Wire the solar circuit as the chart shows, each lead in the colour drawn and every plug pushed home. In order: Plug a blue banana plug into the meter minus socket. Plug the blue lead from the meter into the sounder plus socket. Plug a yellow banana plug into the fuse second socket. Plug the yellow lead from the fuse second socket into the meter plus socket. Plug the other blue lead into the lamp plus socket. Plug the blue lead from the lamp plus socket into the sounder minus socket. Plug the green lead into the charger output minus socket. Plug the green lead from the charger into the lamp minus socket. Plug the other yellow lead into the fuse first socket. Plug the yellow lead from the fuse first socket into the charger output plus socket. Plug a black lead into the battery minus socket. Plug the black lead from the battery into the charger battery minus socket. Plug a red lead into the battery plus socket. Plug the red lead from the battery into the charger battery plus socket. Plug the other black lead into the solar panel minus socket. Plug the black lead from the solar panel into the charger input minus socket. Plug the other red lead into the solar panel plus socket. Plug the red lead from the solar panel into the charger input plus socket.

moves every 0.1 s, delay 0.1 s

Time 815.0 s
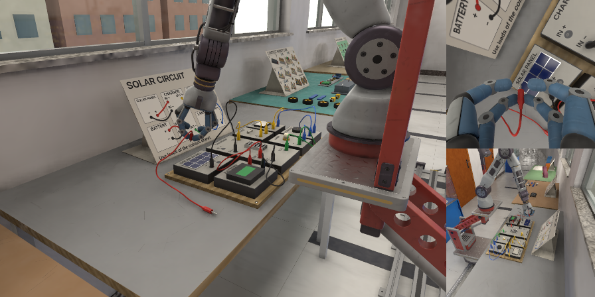C522 R479581480474596508596526493022t518480630i518518628m482510644r482490644e529434458

R509506508484500498500
R507508508484499498500
R498498499504500501500
hold
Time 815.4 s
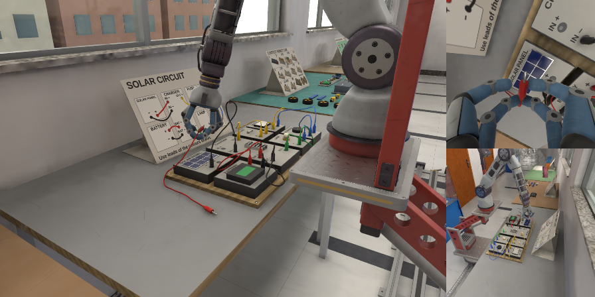C522 R482584483477596488597522488022t518480631i518518628m482505642r482494642e529437465

R497494493
hold
hold
hold
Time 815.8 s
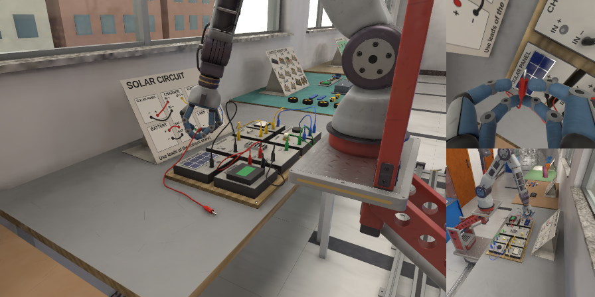C522 R481582481475597498596525490022t518480631i518518628m482505642r482494642e530435461

hold
hold
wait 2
R500501500500501500500
R500502500499502500500
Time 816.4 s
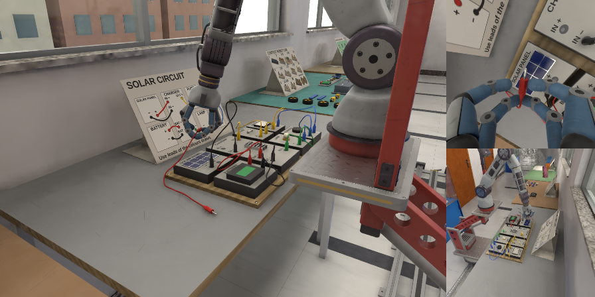C522 R481582481475597498596525489022t518480631i518518628m482505642r482494642e529435461

R500504500499503499500
R500505500499504499500
R500506500498505500500
R501506500498506500500
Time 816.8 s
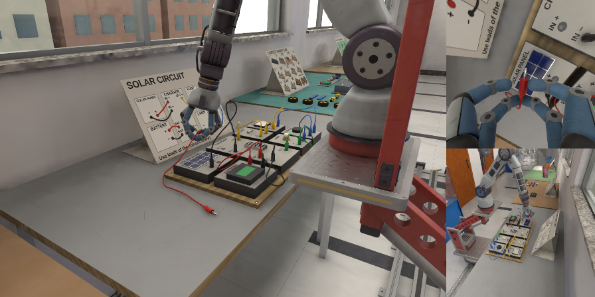C522 R481584481475597498596524484022t518480631i518518628m482505642r482494642e528436462

R501506500498506500500
R500506499498505500500
R500506500498505500500
R500506500498505500500
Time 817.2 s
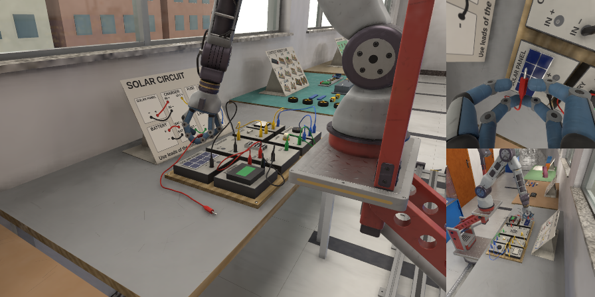C522 R481586481475597497594523476022t518480631i518518628m482505642r482494642e527438464

R500506500498505500500
R500506499498505500500
R500506500498505500500
R500506500498505500500
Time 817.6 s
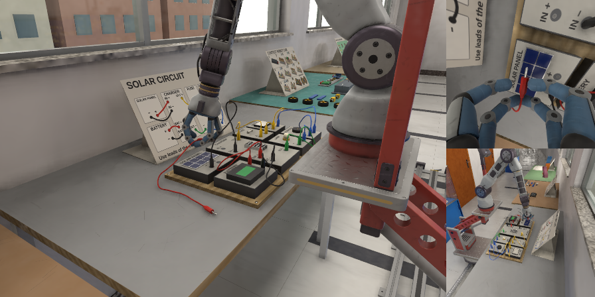C522 R481589481475597496592522468022t518480631i518518628m482505642r482494642e525440465

R500506500498504500500
R500506499498504500500
R500507499497505500500
R500507500497505500500
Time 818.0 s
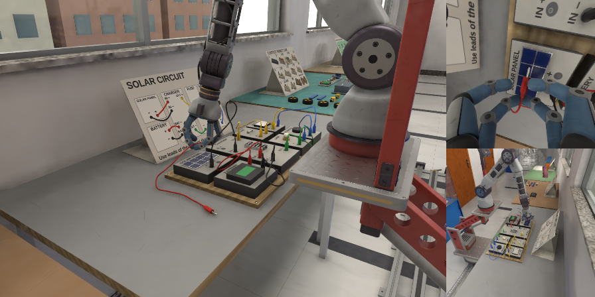C522 R481592481475597494590521462022t518480631i518518628m482505642r482494642e523442467

R500506500497504500500
R500505500497504500500
R500506499497504500500
R500506500497504500500
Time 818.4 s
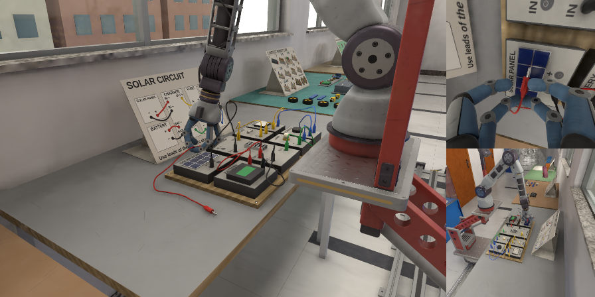C522 R481594481475596492587519456022t518480631i518518628m482505642r482494642e522444469

R500506500497503500500
R500506500496503500500
R500506500496503500500
R501506500496503500500
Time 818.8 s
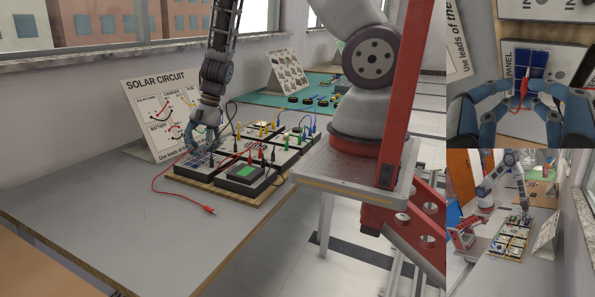C522 R481596480474596488585517451022t518480631i518518628m482505642r482494642e521446471

R501506500497504500500
R500506500496504500500
R499506499496503501500
R500505500497502501500
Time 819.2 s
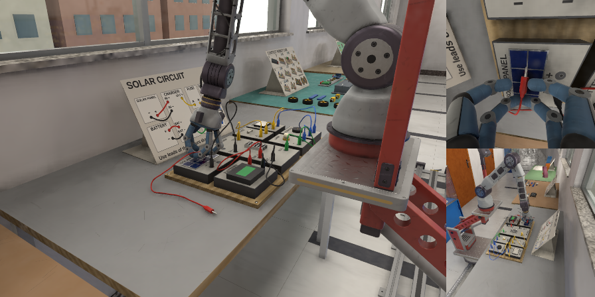C522 R481599480473595484583514446022t518480631i518518628m482505642r482494642e520449474

hold
R500501500499501500500
hold
hold
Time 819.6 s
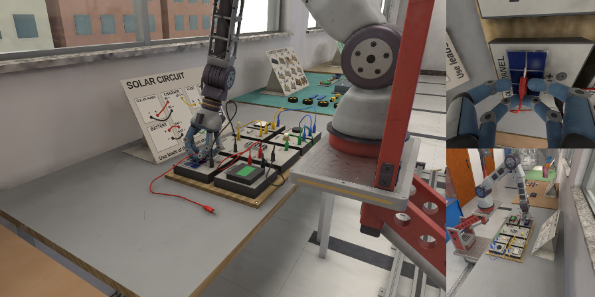C522 R481600480473595483582514444022t518480631i518518628m482505642r482494642e520450475

hold
hold
hold
hold
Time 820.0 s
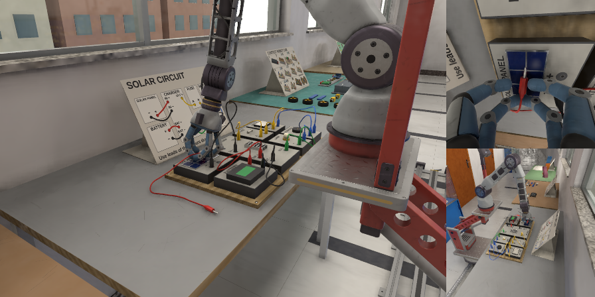C522 R481600480473595483582514444022t518480631i518518628m482505642r482494642e520450475

hold
hold
hold
hold
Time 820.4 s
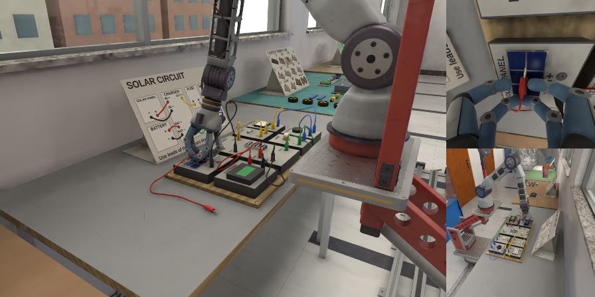C522 R481600480473595483582514444022t518480631i518518628m482505642r482494642e520450475

hold
hold
hold
hold
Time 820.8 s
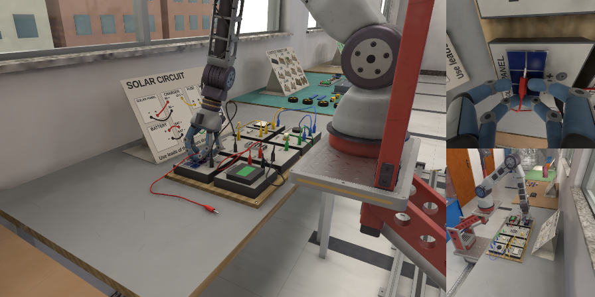C522 R481600480473595483582514444022t518480631i518518628m482505642r482494642e520450475

hold
hold
Rm500505504r500495504
Rm500513505r500488504
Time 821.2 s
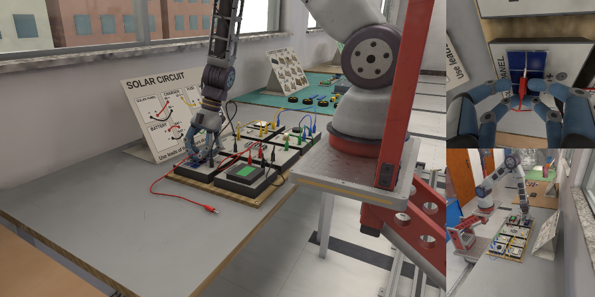C522 R481600480473595483582514444022t518480631i518518628m482506643r482494643e520450475

hold
hold
hold
Rm500503500
